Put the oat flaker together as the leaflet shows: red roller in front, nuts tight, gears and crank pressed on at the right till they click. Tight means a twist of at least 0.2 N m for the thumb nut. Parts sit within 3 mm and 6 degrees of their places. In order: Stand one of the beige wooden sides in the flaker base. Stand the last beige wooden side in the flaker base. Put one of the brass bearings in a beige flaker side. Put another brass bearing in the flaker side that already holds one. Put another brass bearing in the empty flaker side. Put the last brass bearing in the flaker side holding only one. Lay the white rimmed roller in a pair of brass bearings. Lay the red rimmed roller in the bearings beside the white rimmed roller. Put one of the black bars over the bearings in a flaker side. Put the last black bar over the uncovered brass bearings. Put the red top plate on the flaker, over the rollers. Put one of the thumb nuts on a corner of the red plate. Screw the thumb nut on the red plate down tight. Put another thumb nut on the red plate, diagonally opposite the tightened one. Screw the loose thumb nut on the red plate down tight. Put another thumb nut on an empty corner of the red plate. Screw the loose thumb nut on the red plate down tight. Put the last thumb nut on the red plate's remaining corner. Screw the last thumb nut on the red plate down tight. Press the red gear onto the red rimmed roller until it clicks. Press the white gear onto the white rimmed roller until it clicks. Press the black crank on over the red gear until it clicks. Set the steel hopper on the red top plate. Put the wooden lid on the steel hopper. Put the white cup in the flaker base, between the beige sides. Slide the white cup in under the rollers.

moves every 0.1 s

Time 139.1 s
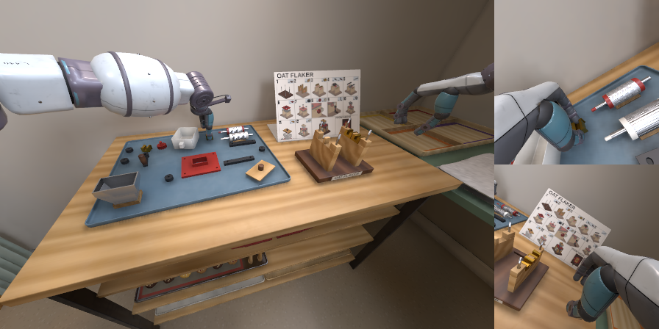C539 R632562377495599509478490597047t521525653i530591654m506592654e672542242 L455596423500600500534500406007t521463653i524425655m509446582e393519307

hold
L500494499
L501486499
L501475499t501494499i501506498
L501468498t501495499e500484496
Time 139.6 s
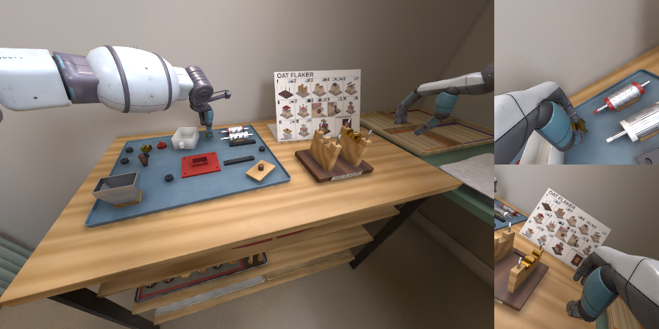C539 R632562377495599509478490597047t521525653i530591654m506592654e672542242 L455591422500600501534500406008t521463653i524425655m509445582e393517306

L501466499500503500500t501493499i501507498m500500499
L504468500500506500500t501492498i501508498m500500498
L510475497499511500500t501490498i501509498m500499498e499490496
L518476494500514500500t501490497i501510497m500499498
L528478487500516500500t501489497i502511496
